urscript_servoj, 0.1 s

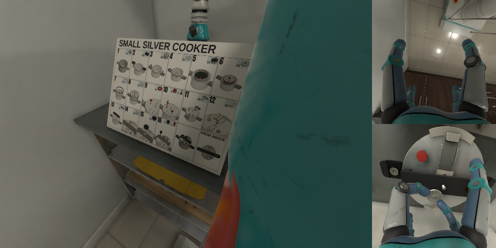R joints 22 97 -31 94 97 -79 37, 364 -589 176, 0 0 -100, 85 -52 0, 23, tips 0 -19 111, 83 0 118, 0 17 111, -83 0 119. L joints 61 81 -70 139 -98 79 -48, 301 298 149, 0 0 -100, -50 -87 0, 126, tips 0 73 123, 73 0 123, 0 -73 123, -73 0 123. Torso joints 506. Base. Head -60 38. Camera 119 -75 292, 39 -68 -62, -87 -50 0
servoj([0.3756, 1.6985, -0.5413, 1.6331, 1.7016, -1.3721, 0.6521]) # right
rq_move(209) # right
set_thumb([0.000, -0.019, 0.111]) # right
set_index([0.083, 0.000, 0.118]) # right
set_middle([0.000, 0.017, 0.111]) # right
set_ring([-0.083, 0.000, 0.119]) # right
servoj([1.0677, 1.4140, -1.2251, 2.4238, -1.7159, 1.3717, -0.8346]) # left
rq_move(0) # left
set_thumb([0.000, 0.073, 0.123]) # left
set_index([0.073, 0.000, 0.123]) # left
set_middle([0.000, -0.073, 0.123]) # left
set_ring([-0.073, 0.000, 0.123]) # left
set_torso([0.506])
set_base([0.000, 0.000, 0.0000])
set_head([-1.0463, 0.6624])

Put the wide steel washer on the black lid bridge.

servoj([0.4067, 1.6630, -0.5481, 1.6147, 1.6738, -1.3972, 0.6671]) # right
rq_move(239) # right
set_thumb([0.000, -0.016, 0.109]) # right
set_middle([0.000, 0.014, 0.108]) # right
set_base([0.000, 0.000, 0.0001])
set_head([-1.0435, 0.6627])
